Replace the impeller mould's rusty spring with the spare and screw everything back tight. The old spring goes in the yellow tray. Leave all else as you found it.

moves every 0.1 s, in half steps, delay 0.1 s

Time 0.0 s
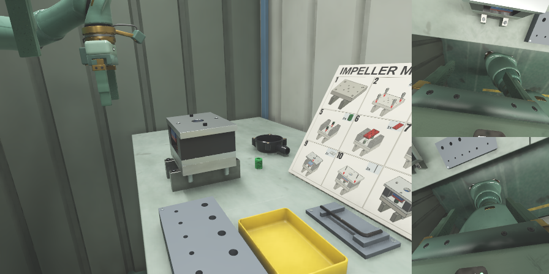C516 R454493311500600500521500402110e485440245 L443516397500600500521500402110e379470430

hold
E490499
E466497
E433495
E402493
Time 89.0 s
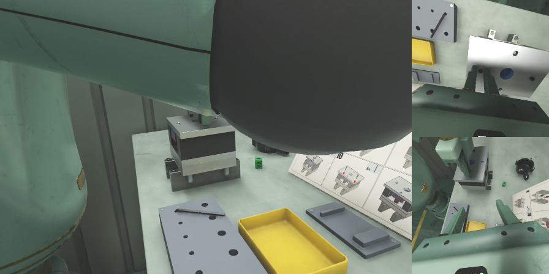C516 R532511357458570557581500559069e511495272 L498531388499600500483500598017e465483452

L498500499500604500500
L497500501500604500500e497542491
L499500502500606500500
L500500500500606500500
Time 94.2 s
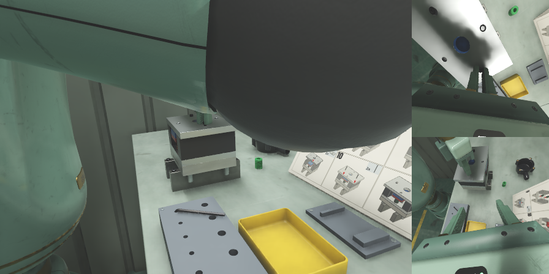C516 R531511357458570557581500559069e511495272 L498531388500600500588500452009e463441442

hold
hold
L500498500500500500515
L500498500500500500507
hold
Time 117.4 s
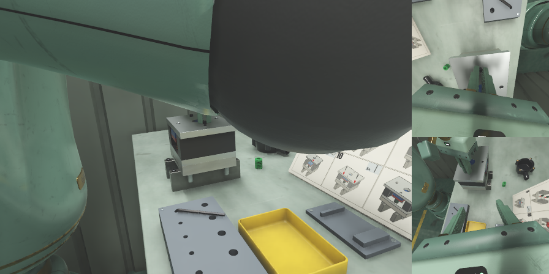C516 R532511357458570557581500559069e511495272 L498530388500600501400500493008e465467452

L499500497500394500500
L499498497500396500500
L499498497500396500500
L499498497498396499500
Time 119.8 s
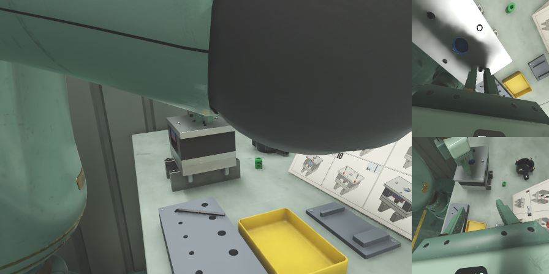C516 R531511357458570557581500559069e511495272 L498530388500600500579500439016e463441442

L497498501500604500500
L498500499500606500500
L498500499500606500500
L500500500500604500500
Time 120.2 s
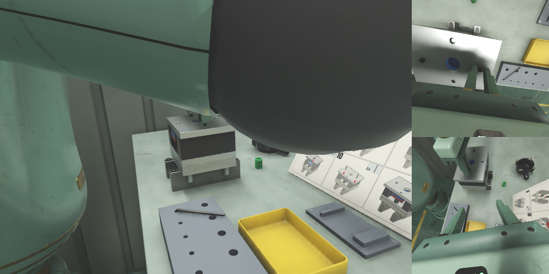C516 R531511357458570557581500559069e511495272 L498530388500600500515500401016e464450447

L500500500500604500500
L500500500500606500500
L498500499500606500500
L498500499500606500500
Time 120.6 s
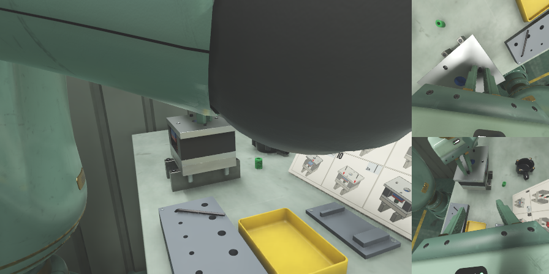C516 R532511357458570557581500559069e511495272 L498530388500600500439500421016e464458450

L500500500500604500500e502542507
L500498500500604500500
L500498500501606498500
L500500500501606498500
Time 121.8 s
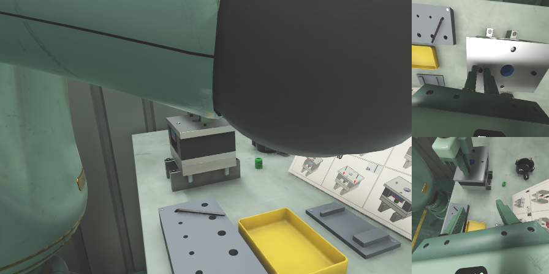C516 R531511357458570557581500559069e511495272 L497530388500600500503500600016e465484452

L500500500500606500500e499542489
L498498499500606500500
L498500499500604500500
L498500499501604498500
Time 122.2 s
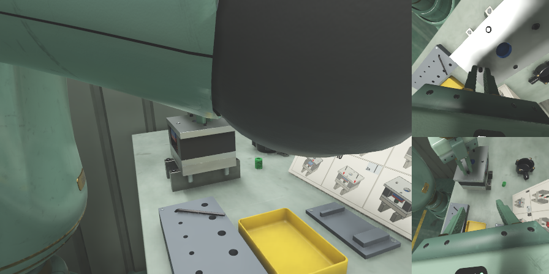C516 R532511357458570557581500559069e511495272 L497530388500600500574500567016e464493450

L498500499500606500500e497538484
L498500499500602500500
L500500500500582500500
L500498500500560500500
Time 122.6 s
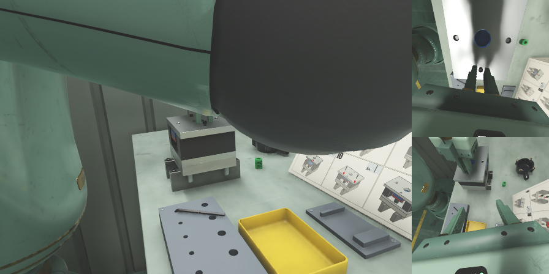C516 R532511357458570557581500559069e511495272 L497530388500600500600500504016e464499448

L500498500500532500500
hold
hold
L498502499
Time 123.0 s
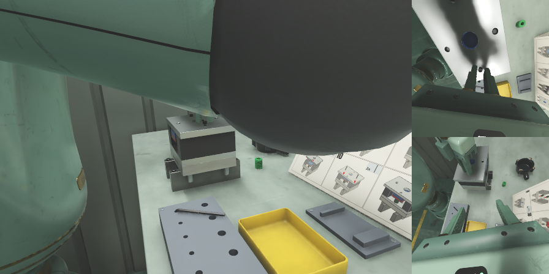C516 R532511357458570557581500559069e511495272 L498530388500600500597500476016e464501447

L498504499500500500484
hold
hold
hold
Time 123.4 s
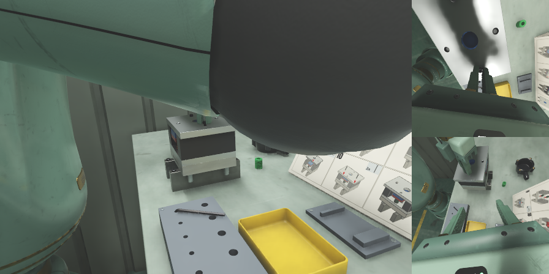C516 R532511357458570557581500559069e511495272 L498530388500600500597500476009e464501447

L500500500500496500500
L500500500500478500500
L500500500501458498500
L498500499500432500500e502484507
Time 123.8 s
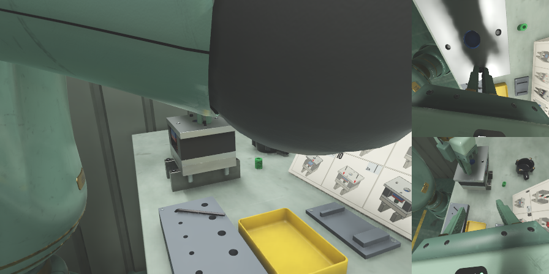C516 R532511357458570557581500559069e511495272 L498530388500600500599500487009e464501447

L498500499500412500500
L498500499500406500500
L498500499500404500500
L498500499500404500500e501470511
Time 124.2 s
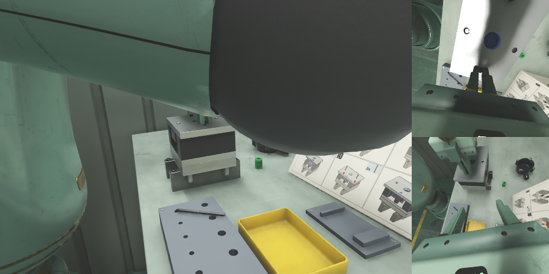C516 R532511357458570557581500559069e511495272 L498530388500600500586500551009e464495449

L498500499500404500500
L498500499500404500500
L498500499500408500500
L498500499500424500500
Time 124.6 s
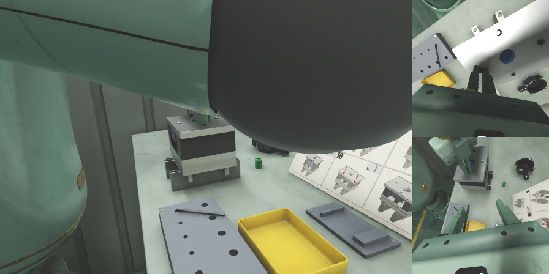C516 R532511357458570557581500559069e511495272 L498530388500600500530500595009e465487451

L496498499500446500500e501488504
L496496499500472500500
L496494499
L496492499
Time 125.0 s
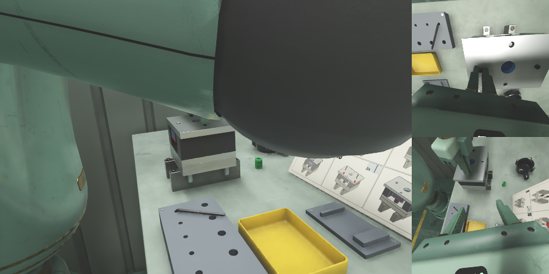C516 R532511357458570557581500559069e511496272 L498530388500600500496500600009e465484452

L496492499
L498492499500500500500
L499494497
hold
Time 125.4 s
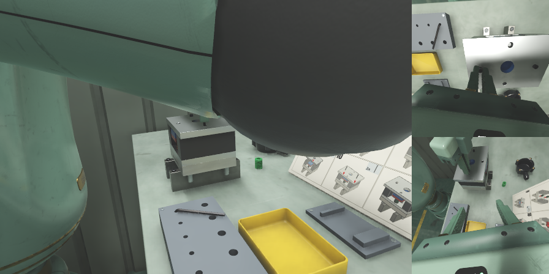C516 R532511357458570557581500559069e511495272 L497529388500600500496500600009e465483452

L498498499
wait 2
L499494502
L499490502
L499486502
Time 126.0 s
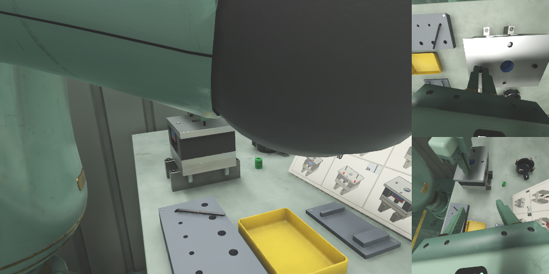C516 R532511357458570557581500559069e511495272 L498528388500600500496500600009e465482452

L500482500
L500476500
L500472500
L500468500
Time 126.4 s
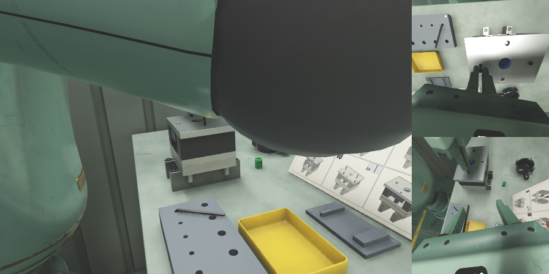C516 R532511357458570557581500559069e511495272 L498524388500600500496500600009e465479452

L500464500
L498462499
L499460497
L499460497
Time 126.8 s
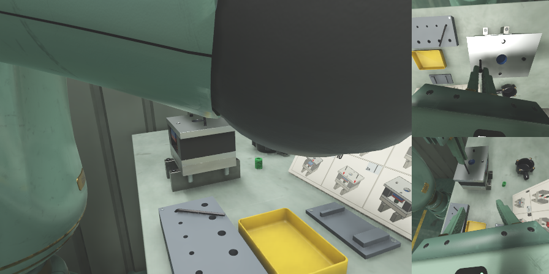C516 R532511357458570557581500559069e511495272 L498516388500600500496500600009e465473452

L498460499
L500464500
L500470500
L498476499
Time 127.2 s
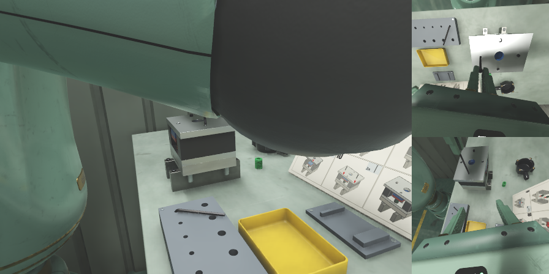C516 R532511357458570557581500559069e511495272 L498508388500600500496500600009e465466452

L498480499
hold
hold
hold
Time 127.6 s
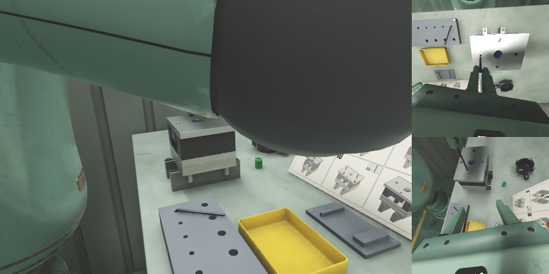C516 R532511357458570557581500559069e511495272 L498505388500600500496500600009e465463451

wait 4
L498500493500496500500
L497500484500492500500
L497500476500490500500
L497498470500490500500
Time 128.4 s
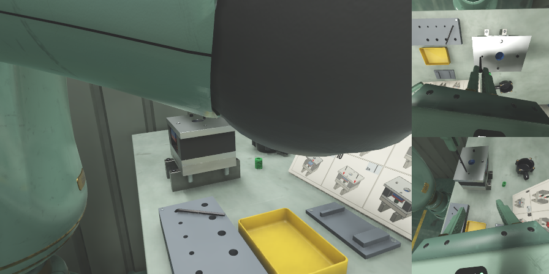C516 R532511357458570557581500559069e511495272 L497505386500600500492500600009e466462450

L495498463498490499500
L493500456498488499500
L492500451500486500500
L491500449500486500500
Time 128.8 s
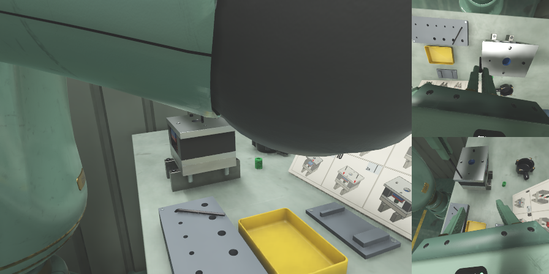C516 R532511357458570557581500559069e511495272 L496505376500600500482500598009e470459442

L488502446500486500500
L487506443500486500500
L487512437498486499500
L487516435498486499500e518506449
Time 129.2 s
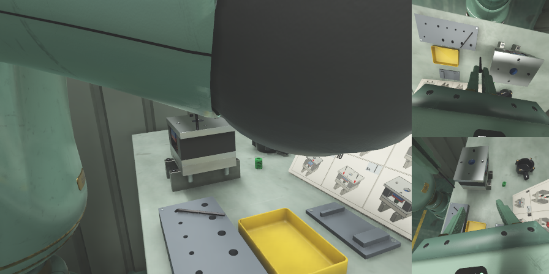C516 R532511357458570557581500559069e511495272 L494507365500600500473500596009e472457435

L487520435501486498500
L485522436500486500500
L486526439498486499500
L489530444498486499500
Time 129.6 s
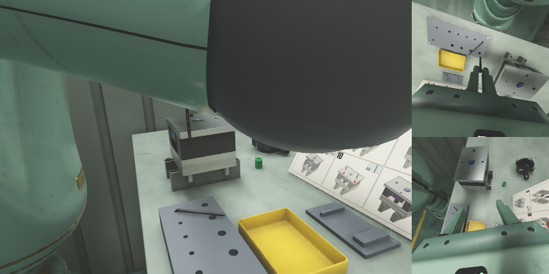C516 R531511357458570557581500559069e511495272 L491511351500600500462499593009e476458423

L489530448498488499500
L492530453498488499500
L492532460500488500500
L492536466501488498500
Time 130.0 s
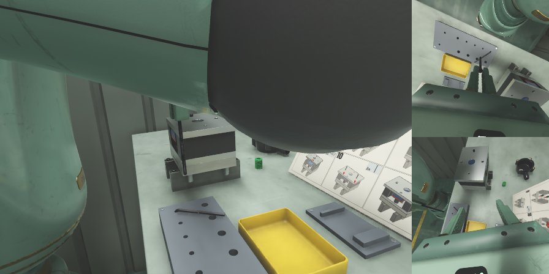C516 R532511357458570557581500559069e511495272 L489519339499600500452500588009e478461410

L492544472499490497500
L495546477498492499500
L497546482
L499542485500498500500
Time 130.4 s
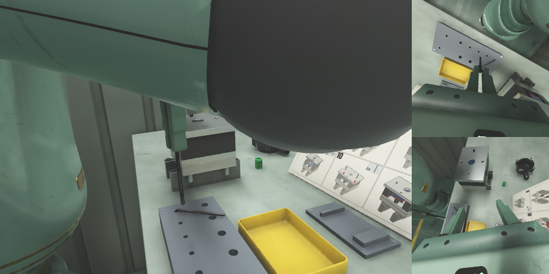C516 R532511357458570557581500559069e511495272 L488528334500600500447500585009e479466406

L499536491
L499530496
L500526500
L500520500
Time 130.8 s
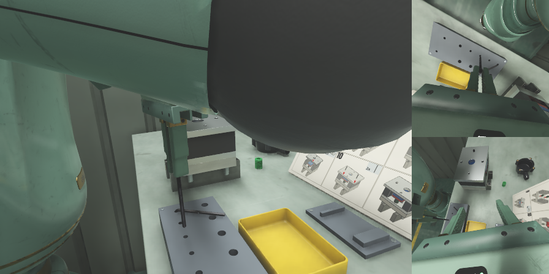C516 R532511357458570557581500559069e511495272 L488536332500600500447500585009e479472403

L498510499
hold
hold
hold
hold
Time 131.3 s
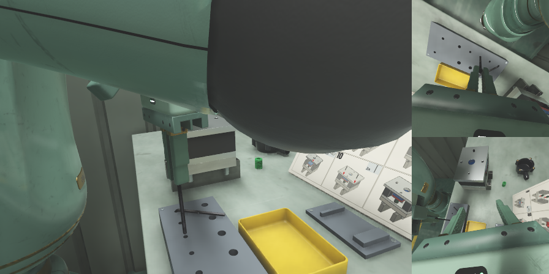C516 R532511357458570557581500559069e511495272 L488538332500600500447500585009e479474403

L500502500
L500506500
L498508499
L498510499
L498510499
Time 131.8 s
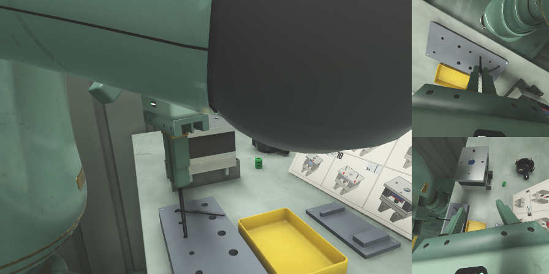C516 R532511357458570557581500559069e511495272 L488540332500600500447500585009e479475403

L500512500
L500512500
L500514500
L497514501
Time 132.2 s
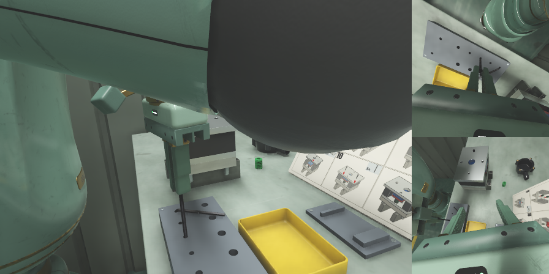C516 R532511357458570557581500559069e511495272 L489542332500600500447500585009e479476403

L497512501
L498510499
L499510497
L498508499
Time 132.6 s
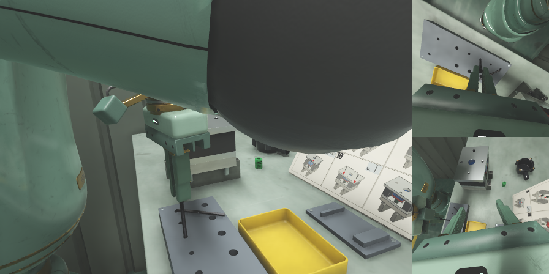C516 R532511357458570557581500559069e511495272 L488546332500600500447500585009e479479403

L500506500
hold
hold
hold
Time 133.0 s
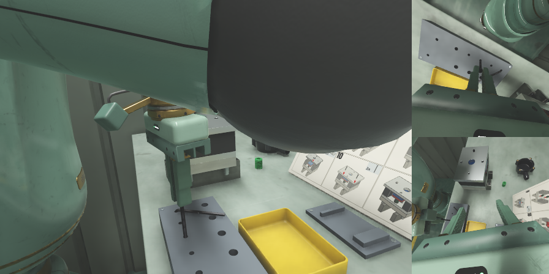C516 R532511357458570557581500559069e511495272 L489547332500600500447500585009e479480403

L500500500500500500515
hold
hold
L498498499
hold
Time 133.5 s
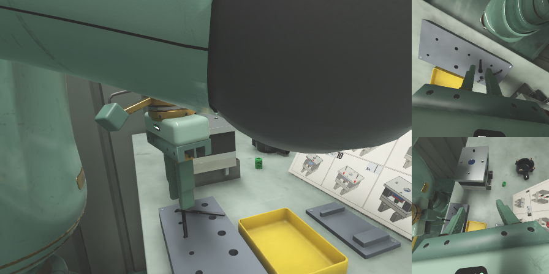C516 R532511357458570557581500559069e511495272 L489547332500600500447500585024e479480403

hold
hold
hold
hold
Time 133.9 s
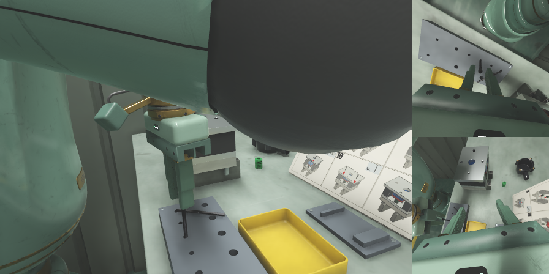C516 R532511357458570557581500559069e511495272 L489547332500600500447500585024e479480402

hold
hold
L499492502
L499484502
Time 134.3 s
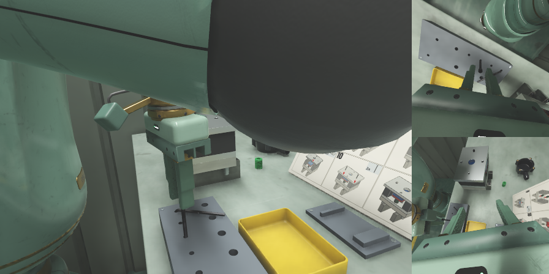C516 R532511357458570557581500559069e511495272 L489547332500600500447500585024e479480402

L497478501
L497476501500504500500
L499474502500512500500
L499472502500518500503
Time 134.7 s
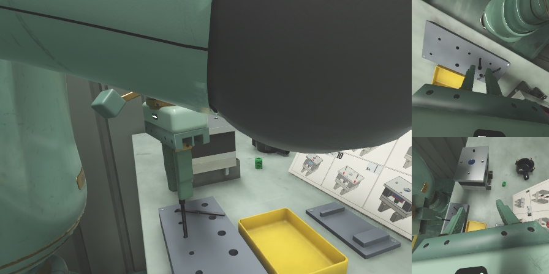C516 R532511357458570557581500559069e511495272 L488543332500600500448500585024e479477403

L499472504500520500500
L498474508500522500496
L498474514500524500500
L497474522500526500500
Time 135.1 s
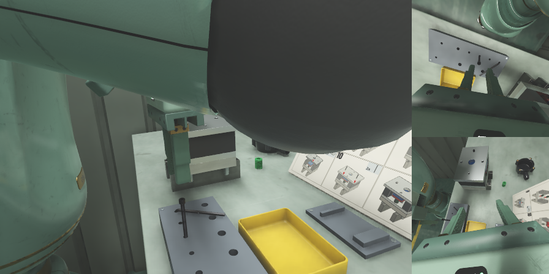C516 R532511357458570557581500559069e511495272 L488537333500600500461500592024e480474405

L496474532500526500500
L496474539500528500500
L498474546502530501500e499500544
L499474550502530501500
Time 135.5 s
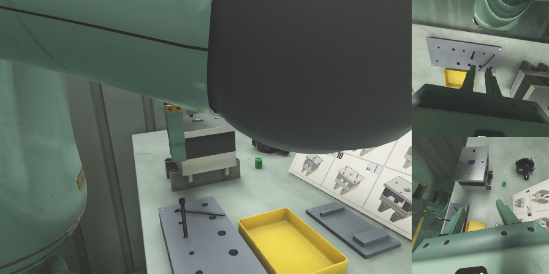C516 R532511357458570557581500559069e511495272 L488531340500600499481501598022e479472412

L499478554500530500503
L497480556500532500500
L496486553502532501496
L496492551502532501495
